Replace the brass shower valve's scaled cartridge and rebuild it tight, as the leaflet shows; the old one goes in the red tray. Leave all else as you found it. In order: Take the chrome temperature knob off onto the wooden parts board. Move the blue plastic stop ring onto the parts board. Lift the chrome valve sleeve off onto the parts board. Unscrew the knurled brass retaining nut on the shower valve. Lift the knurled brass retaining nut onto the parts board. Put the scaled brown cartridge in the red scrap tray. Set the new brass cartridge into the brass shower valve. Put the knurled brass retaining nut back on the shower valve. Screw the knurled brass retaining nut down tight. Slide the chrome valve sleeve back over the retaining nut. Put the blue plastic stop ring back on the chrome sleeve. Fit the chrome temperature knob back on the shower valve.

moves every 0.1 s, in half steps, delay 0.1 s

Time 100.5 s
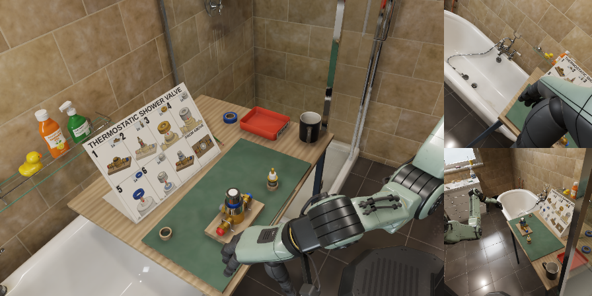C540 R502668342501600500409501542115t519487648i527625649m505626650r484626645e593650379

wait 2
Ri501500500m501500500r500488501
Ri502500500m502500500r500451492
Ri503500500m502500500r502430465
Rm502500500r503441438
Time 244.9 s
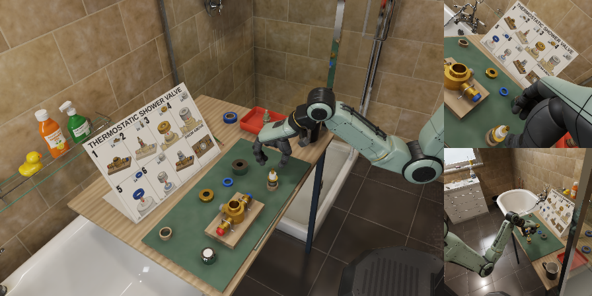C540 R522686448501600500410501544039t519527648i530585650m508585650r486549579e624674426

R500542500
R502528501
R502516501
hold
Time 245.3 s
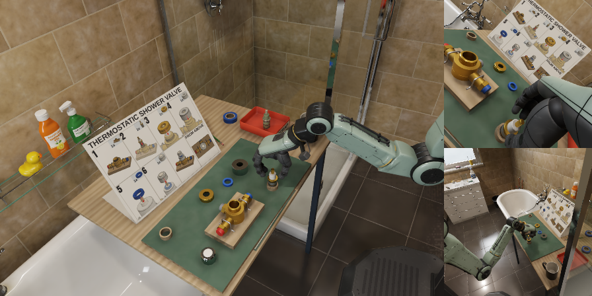C540 R522696447501600501409501542039t519527648i530585650m508585650r486549579e629675425

R499502502
hold
hold
R500498500t500501500i500499500m500499500
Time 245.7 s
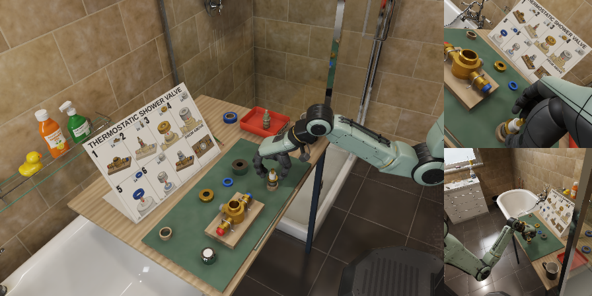C540 R522697447501600500409501542039t519527648i530585650m508585650r486549579e629675425

R500496500t500505500i500495500m500496500
Rm500496500
Rt500504500i500495500m500495500
Ri500499500m500499500
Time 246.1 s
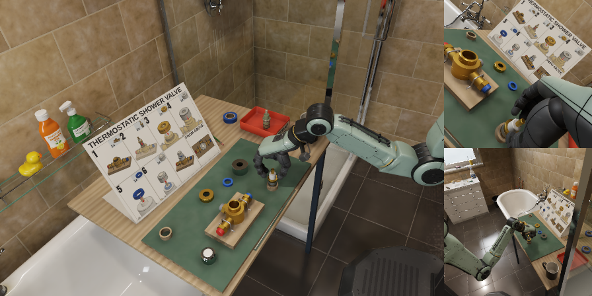C540 R522697447501600500409500542030t519532648i530581650m508581650r486549579e629675425

Rt501509498i500495499m500496499r500500498
Rt500501500i500497500m500498500r500500501
Rt500502500i500496500m500496500r500500501
Rt499501501i500497501m500497501
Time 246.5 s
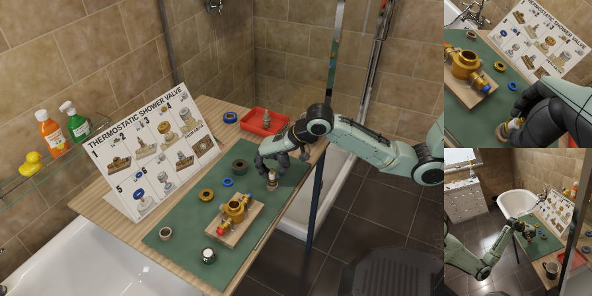C540 R522697447501600500409501542022t520536648i530576650m508578649r486548579e629675425

Ri500496500m500496500
Rt500503500i500495500m500495500
Rt500504500i500494500m500495500
Rt500499500i500495500m500495500
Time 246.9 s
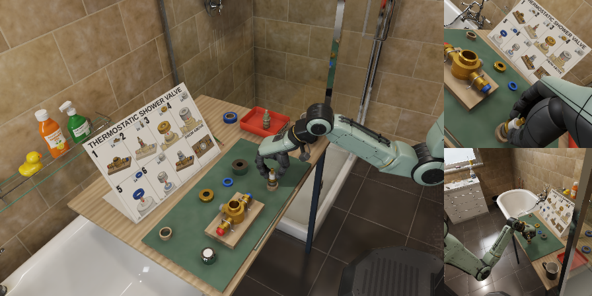C540 R522697447501600500409501542016t519537649i531572650m508573650r486549580e629675425

Rt501504499i500498499m500498499
Rt502515496i499495498m500495497r500500497
Rt503525492i498492496m500492495r500500496
Rt502526491i498489496m499490495
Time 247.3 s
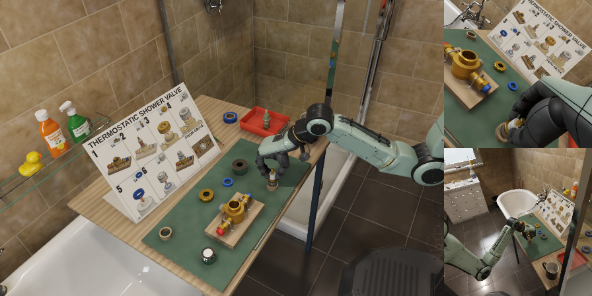C540 R522697447501600500409501542013t520538648i531570650m508571650r486549578e629675425

Ri498487495m499488495r500500497
Rr500500497
Rr500500497
Ri497488496r500501497
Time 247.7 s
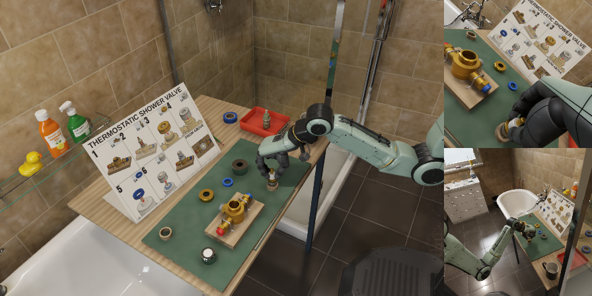C540 R522697447501600500409501542011t519540648i531569650m508571649r486549574e629675425

R502498501r500501497
R502496501
R500494500r500501497
R500490500
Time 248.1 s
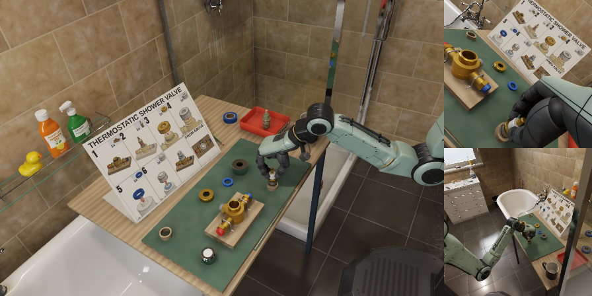C540 R522696447501600500409500542011t519540648i531569650m508571650r486550571e629675425

R500488500
R500486500r500501498
R500486500
R500486500
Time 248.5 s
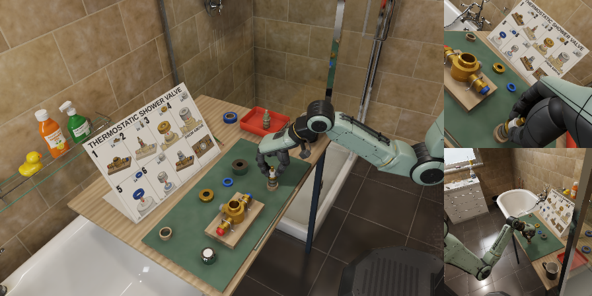C540 R522694447501600500409500542011t519540648i531569650m508571650r486551568e628675425

R500488500
R500488500
R500488500
R500492500
